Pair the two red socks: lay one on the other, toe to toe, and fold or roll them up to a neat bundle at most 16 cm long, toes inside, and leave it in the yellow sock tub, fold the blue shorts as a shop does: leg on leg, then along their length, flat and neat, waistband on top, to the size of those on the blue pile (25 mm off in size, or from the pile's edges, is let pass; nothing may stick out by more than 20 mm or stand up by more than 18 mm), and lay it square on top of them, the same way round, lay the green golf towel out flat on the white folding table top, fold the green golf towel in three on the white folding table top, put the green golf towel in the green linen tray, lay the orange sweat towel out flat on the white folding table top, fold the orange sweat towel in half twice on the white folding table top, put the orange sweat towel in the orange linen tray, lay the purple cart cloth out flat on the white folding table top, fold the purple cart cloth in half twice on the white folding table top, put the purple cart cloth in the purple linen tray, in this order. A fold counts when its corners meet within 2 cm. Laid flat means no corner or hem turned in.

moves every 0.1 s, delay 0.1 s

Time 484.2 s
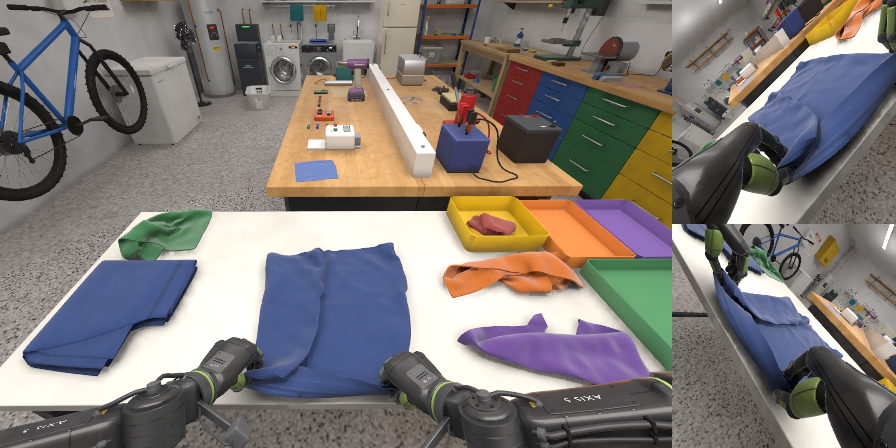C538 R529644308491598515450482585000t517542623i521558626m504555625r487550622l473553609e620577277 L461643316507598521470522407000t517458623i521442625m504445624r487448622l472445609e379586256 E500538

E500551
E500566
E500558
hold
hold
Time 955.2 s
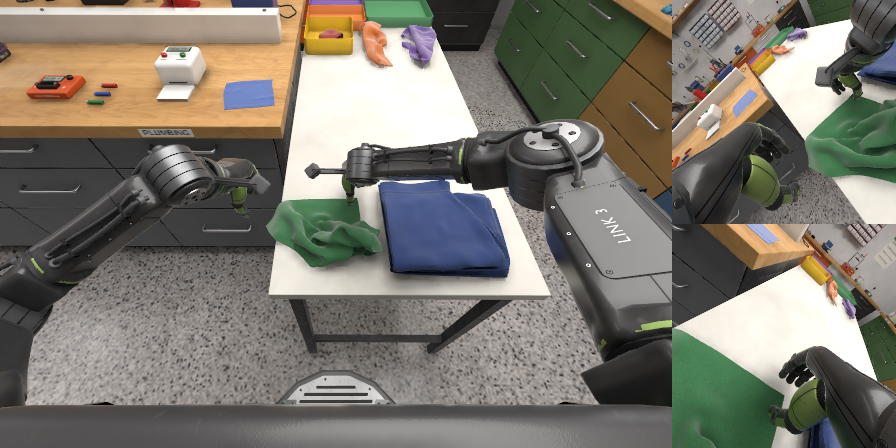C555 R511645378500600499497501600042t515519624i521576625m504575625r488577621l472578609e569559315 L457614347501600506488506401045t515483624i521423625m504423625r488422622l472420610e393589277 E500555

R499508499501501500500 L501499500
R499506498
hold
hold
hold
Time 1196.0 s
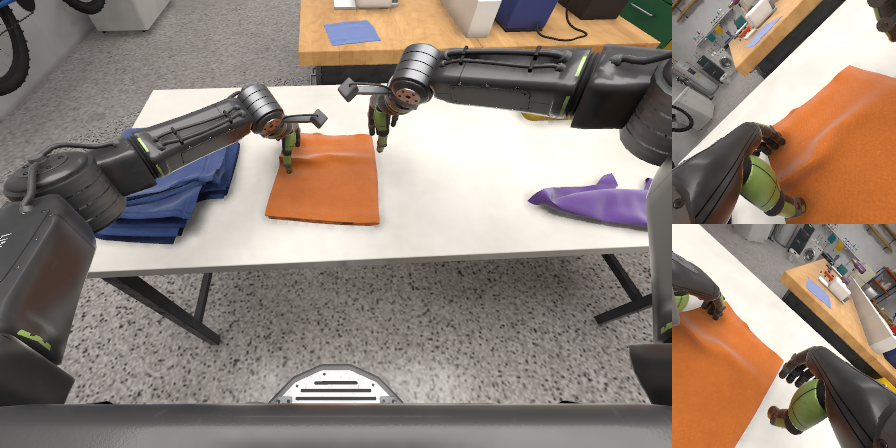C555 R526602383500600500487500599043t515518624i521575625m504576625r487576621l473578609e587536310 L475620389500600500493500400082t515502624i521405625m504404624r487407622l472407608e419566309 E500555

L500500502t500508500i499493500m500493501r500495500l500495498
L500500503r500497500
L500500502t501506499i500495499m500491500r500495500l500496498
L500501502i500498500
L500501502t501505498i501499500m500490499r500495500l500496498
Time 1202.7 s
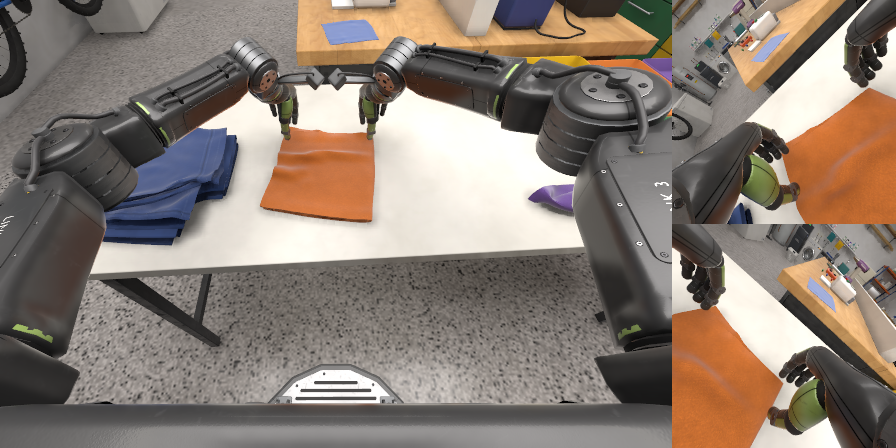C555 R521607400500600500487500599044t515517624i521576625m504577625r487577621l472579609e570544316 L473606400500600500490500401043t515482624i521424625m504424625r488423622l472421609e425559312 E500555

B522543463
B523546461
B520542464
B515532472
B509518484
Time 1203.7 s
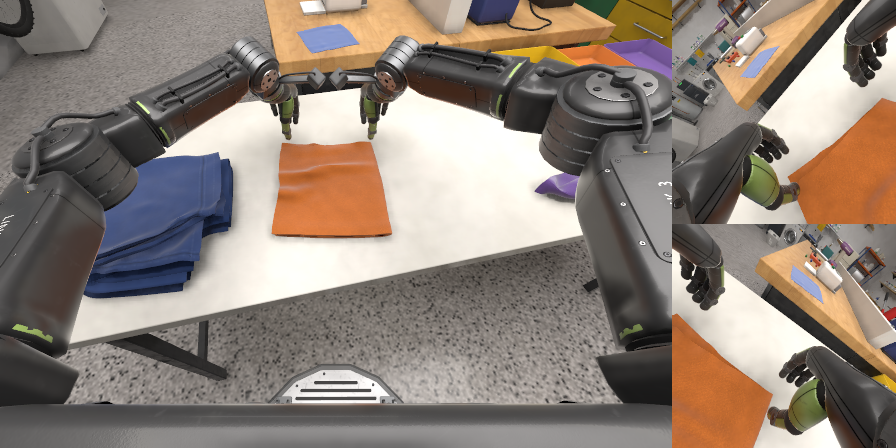C555 R522606400500600500487500599044t515517624i521576625m504577625r487577621l472579609e571544316 L474606399500600500490500401043t515482624i521424625m504424625r488423622l472421609e425559313 E500555

hold
hold
hold
hold
hold
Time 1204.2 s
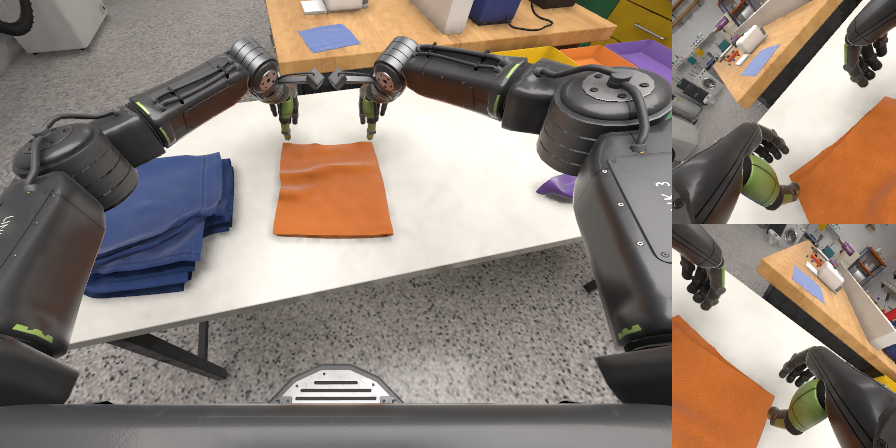C555 R522607400501600500487500599044t515517624i521576625m504577625r487577621l472579609e571544315 L474607399500600500490500401043t515482624i521424625m504424625r488423622l472421609e426559313 E500555

R499502499 L500502499
R499506499 L499505499
R499509498 L499509499
R500511498 L499512499
R499513498 L500514499
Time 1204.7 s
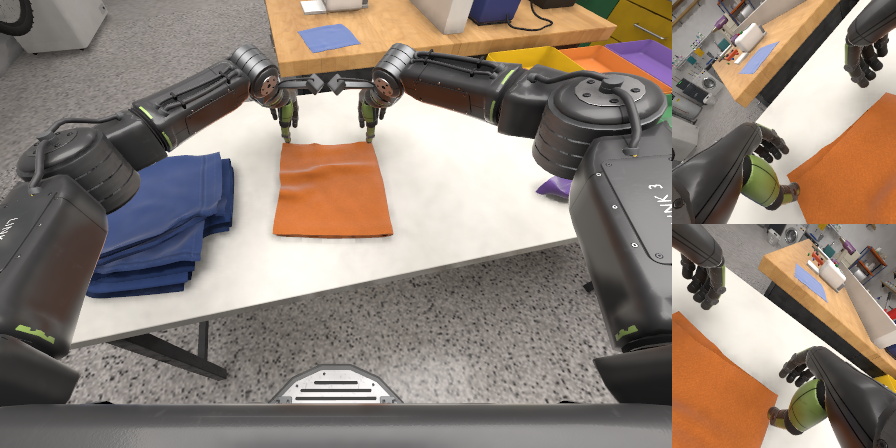C555 R521610399501600500487500599044t515517624i521576625m504577625r487577621l472579609e571546316 L474610399500600500490500401043t515482624i521424625m504424625r488423622l472421609e426560312 E500555

R499514498 L500514499
R499512498 L500512498
R499511498500501501500 L499510498
R499507498 L499507499
R499504499 L499504499
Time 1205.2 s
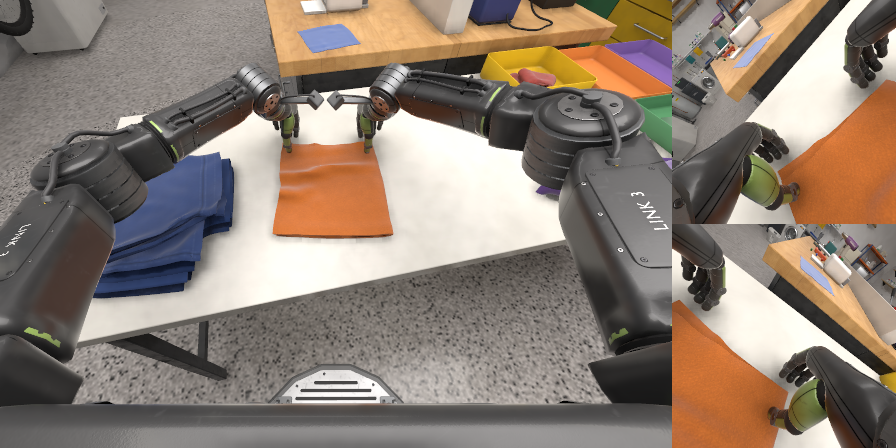C555 R521618399500600499488501599044t515517624i521576625m504577625r487577621l472579609e570550316 L473617399500600500490500401043t515482624i521424625m504424625r488423622l472421609e426564312 E500555

L500501499
hold
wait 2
R501500498 L500500499
R501501498 L500501499
R500502499 L500502498
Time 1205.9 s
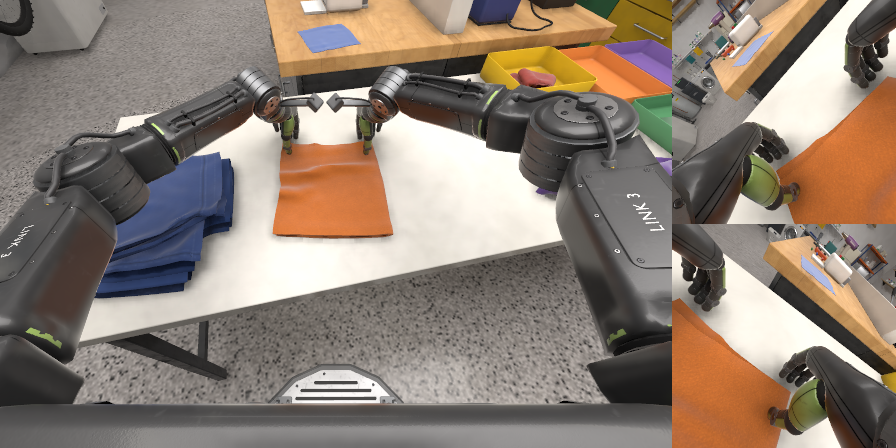C555 R520618399500600500488500599044t515517624i521576625m504577625r487577621l472579609e570551316 L473618399500600500490500401043t515482624i521424625m504424625r488423622l472421609e427565312 E500555

R500502499 L501502498
R500502498 L500502499
R500502498 L500502499
R500502499 Lt501501500
hold
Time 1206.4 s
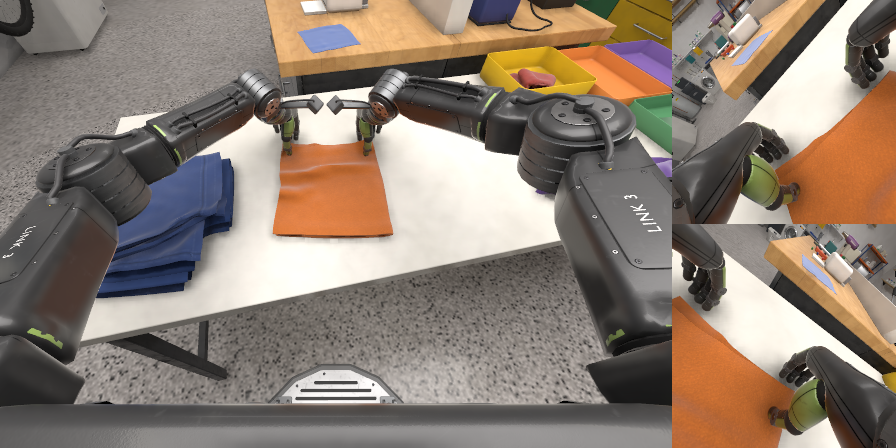C555 R520619399500600500488500599044t515518624i521576625m504577625r487577621l472579609e569552316 L473619400500600500490500401043t515482624i521424625m504424625r488423622l472421609e427565312 E500555

hold
Rt500503500i500497500m500497500r500497500l500497500 Lt501500500r500505500l500504500
R501502497t501504500i500498500m500499500r500494500l500494500 L500502497t500495500i500502500m500501500r500507500l500506500
R501502496t500504500i500495500m500496500r500496500 L500502496i500505500m500505500r500505500l500504500
R501502496t501504500i500496500m500495500r500496500 L500502495r500503500l500503500
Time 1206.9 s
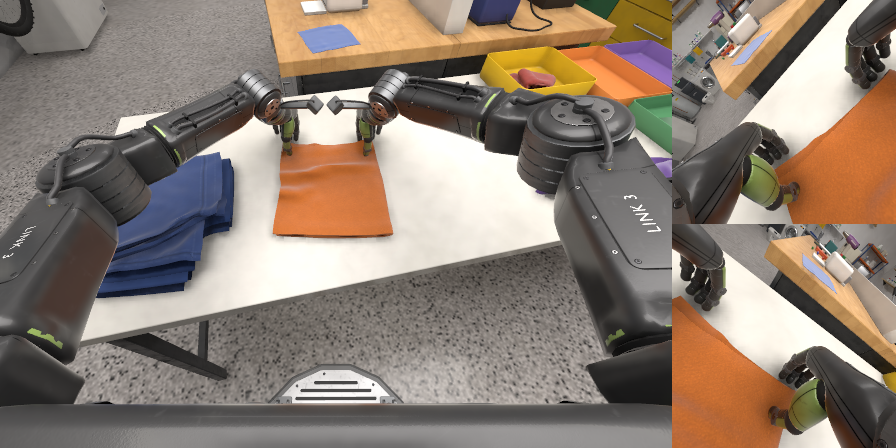C555 R520620399500600499488501599040t515519624i521574625m504575625r487573621l472575609e569552316 L473619399500600500490500401041t515481624i521425625m504425625r488428622l472426609e427565312 E500555

R501502496t500504500i500495500r500495500l500495500 L500502496t500496500i500505500m500505500r500504500l500504500
R501502495i500495500m500495500 L499502496t501497500i500505500m500505500
R501502495t500508500i500495500m500495500r500495500l500495500 L499502495t501497500i500505500m500505500r500505500l500505500
R501502495t501503501i500495500r500496500l500496500 L499502495t501497500i500505500m500505500r500504500l500505500
R501502495t501507501i500494500m500495500r500495500l500495500 L500502495t500492501i500505500m500505500r500506500l500505500
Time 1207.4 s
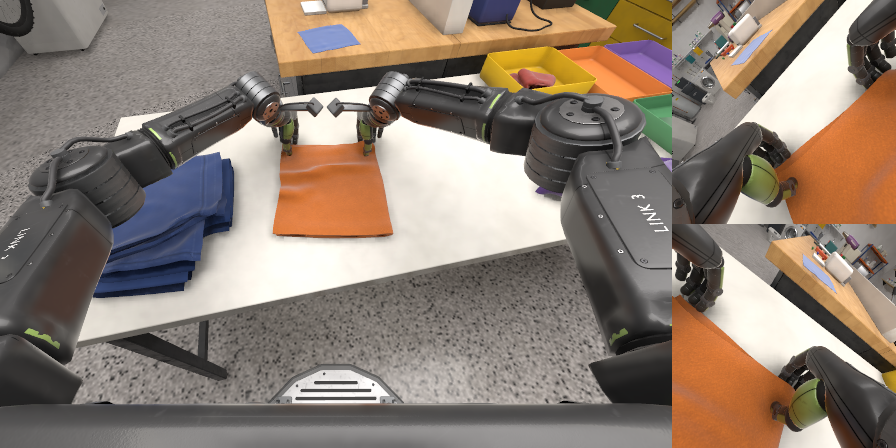C555 R521620397500600500488500599027t514526624i521567626m504567625r487567622l472569609e571551316 L473619398500600500490500401026t515474624i521433625m504433625r488434622l472431609e425566311 E500555

R502502496t501503500i500494500m500495500r500495500l500495500 L500503495t500498501i500505500m500505500l500505500
R501503496t501504500i500494500r500495500l500495500 L499503496t501493501i500505500m500505500r500506500l500505500
R501503496t500504500i500495500m500495500r500495500l500496500 L499503496t501495500i500505500m500505500l500505500
R501502495i500494500m500495500r500495500l500496500 L499503495t501495500i500505500m500506500r500506500l500505500
R501503495t500503500i500493499m500495500r500495500l500496500 L499503495t501494500i500506500m500506500r500506500l501505500
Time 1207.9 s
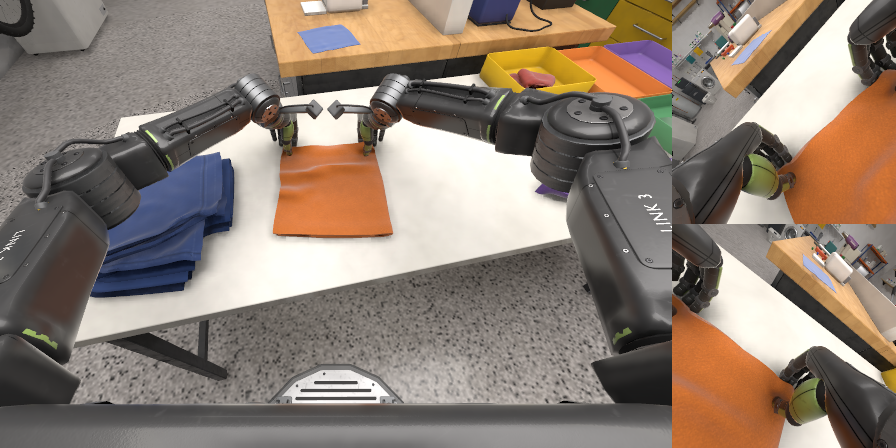C555 R521619396500600500488500599013t515532624i521560626m504561625r487559622l472561609e573551316 L473619396500600500490500401012t514467625i521440626m504440626r488441622l472439609e423566311 E500555

R501503496t500504500i500493499m500495500r500495500l500496500 L500503496i500506500m500506500r500506500l501505500
Rt500504500i500493499m500494499r500495500l501496500 L500503497t500495500i500507500m500506500r500506500l500505500
R501502497t500504500m500494499r500494500l501495500 Lt501493499i500509499m500507499r500506500l500505500
Rt500501500i500493499m500493499r500494500 L499503498i500504499m500507499r500506500l500505500
R501503498i500493499m500493499r500494499l500496500 Lt501496499i499504498l500505500
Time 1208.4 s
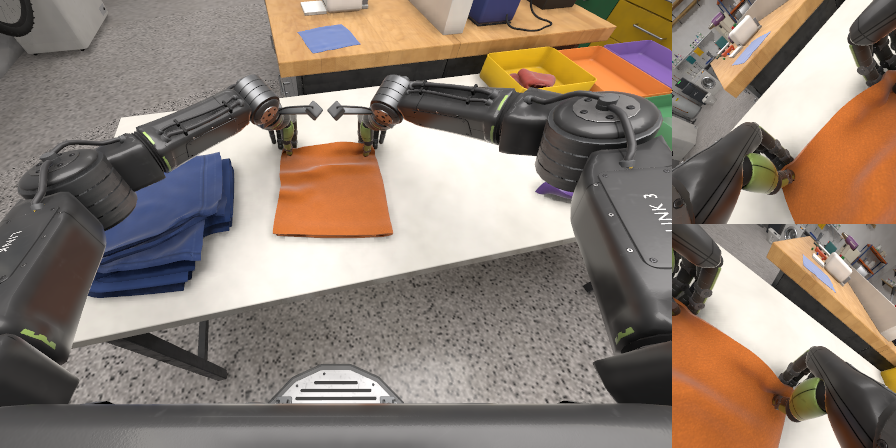C555 R521619395500600500488500599006t515535625i521554626m504557626r487552622l473555609e574550315 L473619395500600501490501401004t514464625i522444627m504446627r487450622l472446609e422566311 E500555

Ri500493498m500492499l500496500 Lt501490497i499509497m501505497
Rm500492498l500496500 Lt502485496i499511497m501506497
Rt499504499i499497499m500496498l500497500 Lt502481494i499511496m501506496
Rt500510497i499496498m500495497
Rt500515496i499494498m500495497 Lm500506497
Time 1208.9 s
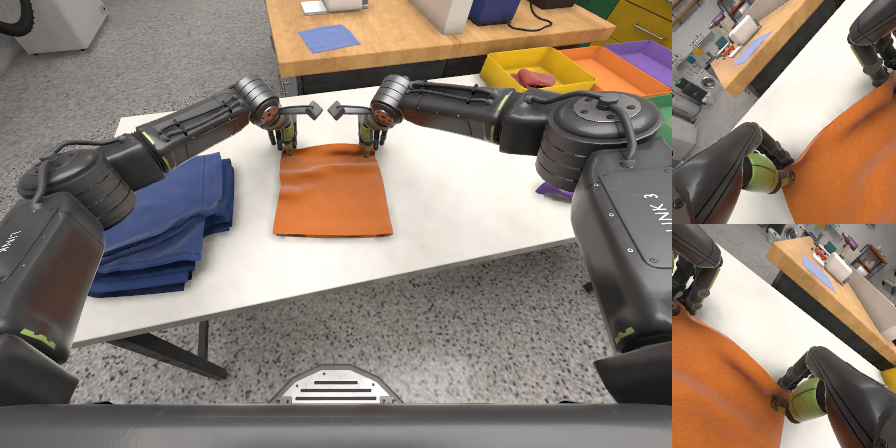C555 R521619395500600500488500599005t515532625i521549625m504554627r487547621l472549609e574550315 L473619395500600500489501401001t514463625i522446627m504447626r488453622l472451609e422566311 E500555

Rt501518495i499492497m500493497
hold
Rt501517495
hold
R501502499 L499503499
R501498498 L499499498
R502493497 L499494497
R502486496501500499500 L499487495
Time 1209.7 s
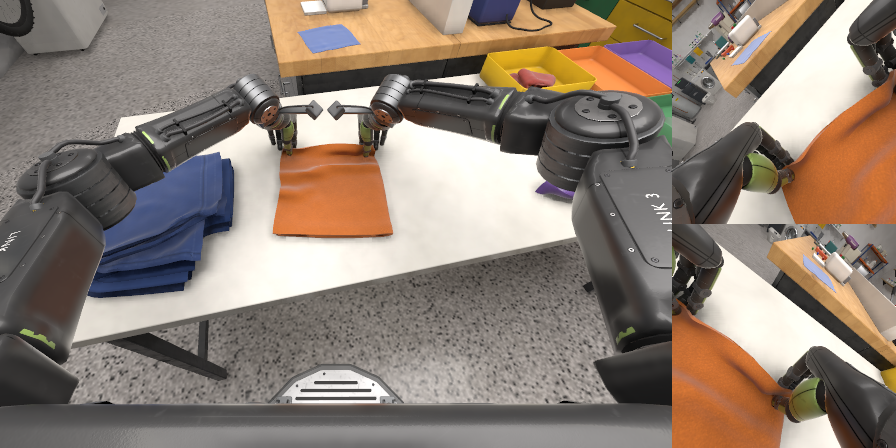C555 R521619394500600499488501599003t515533625i521549625m503553627r487547621l472549609e574550315 L473619394500600500489500401001t514463625i521446627m503447626r487453622l472451609e422566310 E500555

R501480493 L500480493500500501500
R501477489 L500477490
R502477487502500500500 L501477487501500500500
R503480484 L500479483502500500500
R503483482502500500500e515486494 L500482481502500500500
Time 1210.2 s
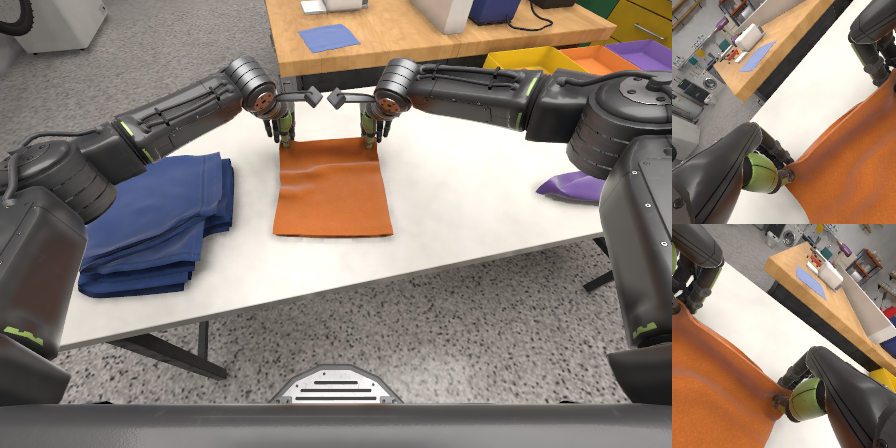C555 R522608388500600502488498599003t516534625i521549625m503553627r487547621l472549609e581543313 L473607388500600502489502401001t514463625i521446627m503448626r487453622l472451609e416562309 E500555

R503486480503500501500 L501486480503500499500
R503488479504500500500 L501489479504500499500
R503491477504500500500 L501492477504500500500
R503493476504500501500 L501491477504500500500
R503495478504500501500 L501494478503500500500
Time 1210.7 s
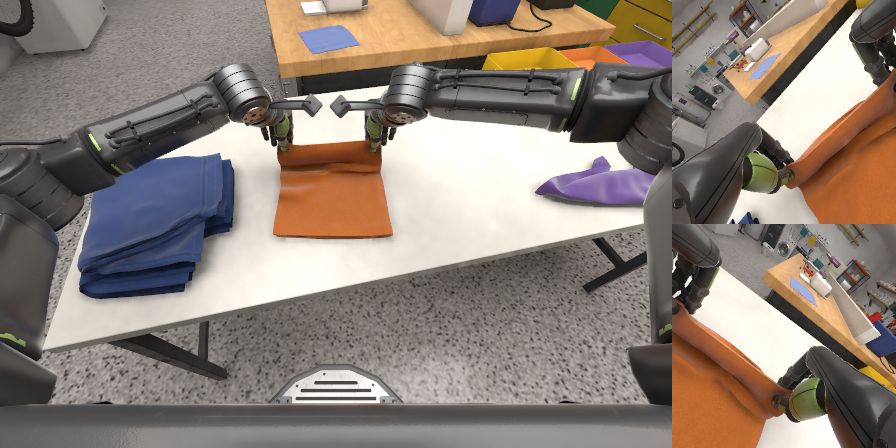C555 R523603378499600509488491599003t516534625i521549625m503553627r487547621l472549609e589539310 L474603379501600508490508401000t514463625i521446627m503448626r487453622l472451609e409562305 E500555

R503496481503500500500e510496494 L501497480503500500500e490499494
R502497485502500500500 L501498485503500500500
R501499490502500500500 L500498490
R501500495 L500499494
L500500498500500500500
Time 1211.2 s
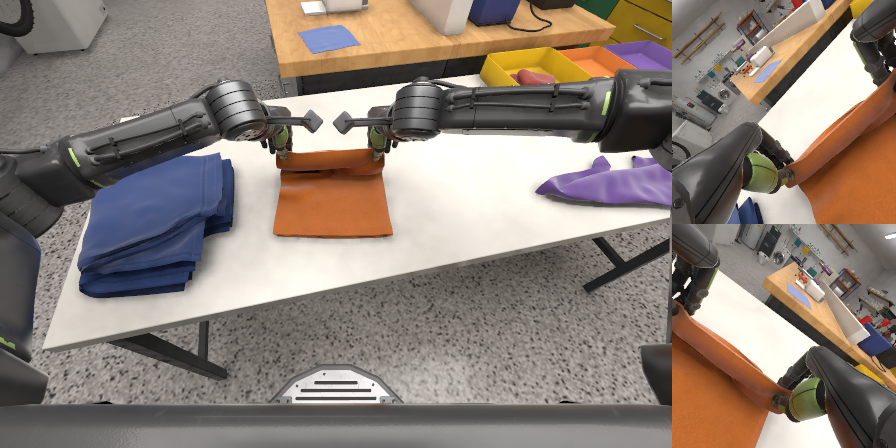C555 R523601371498599515488485598003t516534625i521549625m503553627r487547621l472549609e595538307 L475601371501599513490513401000t514462625i521446627m503448626r487453622l472451609e404561303 E500555

hold
R501499499 L499499499
R501499498
R501499495 L500498495501500500500
R501499491501500500500 L501499490502500500500
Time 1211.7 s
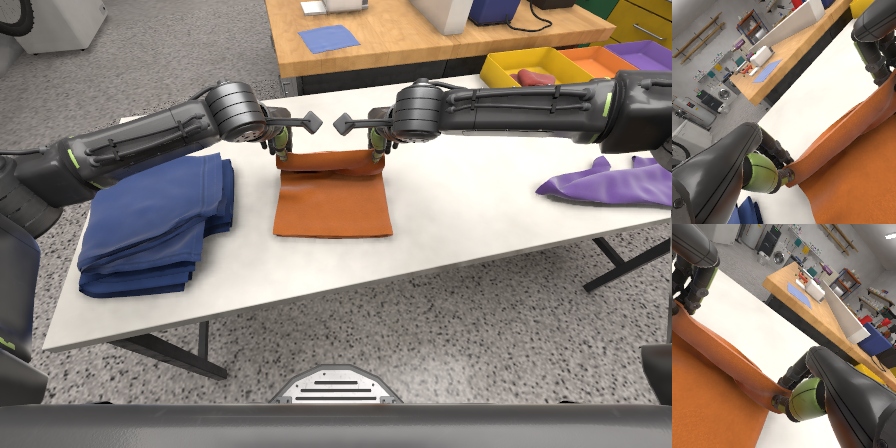C555 R523601370499599514488486598003t516534625i521549625m503553627r487547621l472549609e595538307 L475601370501599513490513401000t514462625i521446627m503448626r487453622l472451609e404562302 E500555

R501500486503500500500 L501500485503500500500t502484495
R501500482503500500500 L500500482503500499500
R502501480503500501500 L501500480504500499500
R502501479504500501500e508502495 L501501478504500499500
R502502479504500501500 L502502478504500500500e493503494
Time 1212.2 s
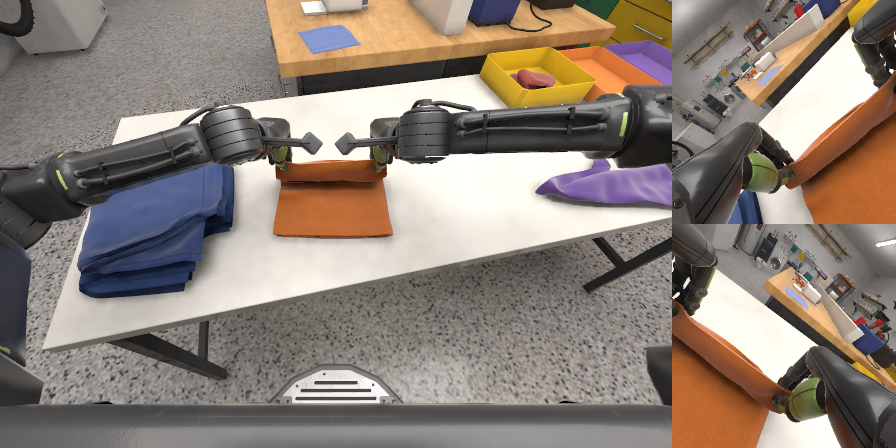C555 R524602362497598519488481597002t516534625i521549625m503554627r487547621l472549609e599539305 L475602362502598520490520403000t514462625i521446627m503448626r487453622l472451609e401564299 E500555

R502501479504500500500 L502502478504500500500
R502503479503500500500 L501502479504500500500
R502505479503500500500 L501504479503500500500
R502506480503500500500 L502505479503500499500
R502507480503500500500 L502507480503500499500
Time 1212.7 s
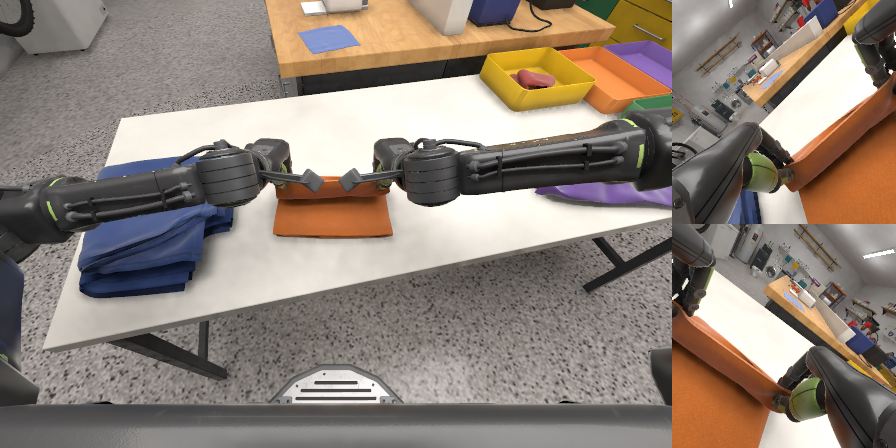C555 R525604351497596526488474596002t516534625i521549625m503554627r487547621l472549609e602542303 L476604351503596527490527404000t514462625i521446627m503448626r487453622l472451609e398567296 E500555

R502509481503500501500 L501509480503500500500
R502510482503500501500 L501510482503500500500
R501510485502500500500e500507501 L501510485502500500500
R501510488502500500500 L501509488
R500508492 L500508492501500500500
